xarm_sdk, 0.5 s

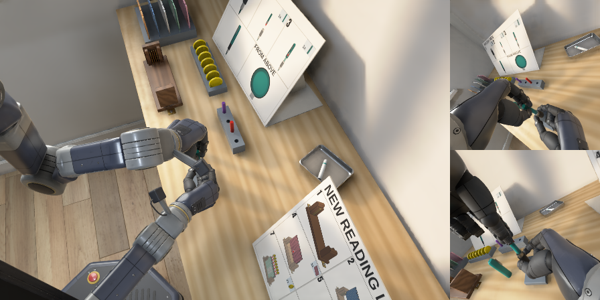R 404 270 850, -7 94 -34, 100 7 0, 2, tips 16 34 124, 16 58 125, 6 45 62, -10 43 56, -22 42 51. L 405 265 924, 2 8 -100, -53 -85 -7, 1, tips 15 -38 124, 24 -53 126, 6 -54 126, -10 -42 56, -22 -42 51. Base. Camera 484 -205 1666, -1 54 -84, 100 -7 -6
right.set_servo_cartesian([403.6, 270.4, 850.1, -179.8, -70.0, 94.0])
right.set_gripper_position(21)
right.move_thumb(15.8, 34.3, 124.2)
right.move_index(15.8, 58.3, 125.2)
right.move_middle(6.4, 45.0, 62.0)
right.move_ring(-9.7, 43.0, 56.1)
right.move_little(-21.6, 41.6, 51.2)
left.set_servo_cartesian([405.1, 265.2, 923.6, -175.8, 1.6, -31.9])
left.set_gripper_position(5)
left.move_thumb(15.2, -37.8, 124.2)
left.move_index(23.7, -53.1, 125.7)
left.move_middle(5.8, -53.8, 125.5)
left.move_ring(-9.8, -42.4, 55.9)
left.move_little(-21.9, -41.8, 51.1)
base.move(0.0, 0.0, 0.0)

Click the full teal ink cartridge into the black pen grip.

right.set_servo_cartesian([403.5, 268.8, 848.4, -179.4, -69.9, 93.6])
right.set_gripper_position(0)
right.move_thumb(17.3, 65.2, 110.2)
right.move_index(21.8, 29.3, 110.2)
right.move_middle(6.3, 45.1, 62.0)
right.move_ring(-10.2, 42.8, 55.4)
right.move_little(-21.7, 42.1, 50.7)
left.set_servo_cartesian([404.6, 265.4, 913.7, -175.7, 1.6, -31.9])
left.set_gripper_position(0)
left.move_thumb(15.3, -45.7, 121.9)
left.move_index(22.5, -48.7, 124.2)
left.move_middle(5.7, -49.8, 123.8)
left.move_ring(-9.9, -42.6, 55.6)
left.move_little(-21.3, -41.0, 51.9)
base.move(-0.1, 0.0, 0.0)
